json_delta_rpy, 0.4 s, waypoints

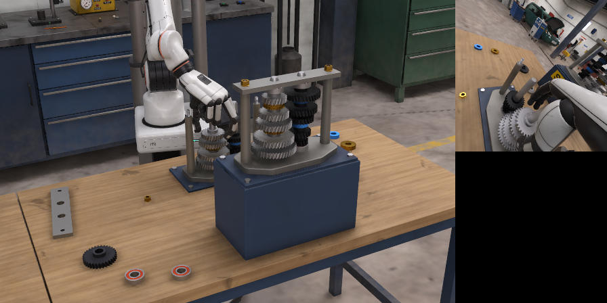R 466 131 952, 0 0 -100, 55 84 0, 83, tips 21 14 177, 33 118 178, 9 118 178, -14 57 90, -31 57 80. Base. Camera 2159 -73 1676, -90 13 -43, 16 99 -2

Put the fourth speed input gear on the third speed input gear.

{"arm": {"position": {"x": 0.1, "y": -0.8, "z": 4.9}, "thumb": {"thumb_x": 0.1, "thumb_y": 0.3, "thumb_z": 0.0}, "index": {"index_x": -0.1, "index_y": 0.2, "index_z": 0.0}, "middle": {"middle_x": 0.0, "middle_y": 0.3, "middle_z": 0.0}, "ring": {"ring_x": 0.0, "ring_y": -0.4, "ring_z": 2.8}, "little": {"little_x": 1.1, "little_y": -0.3, "little_z": 3.1}}, "base": {"forward": 0.2, "left": 0.0, "turn_left": 0.0}}
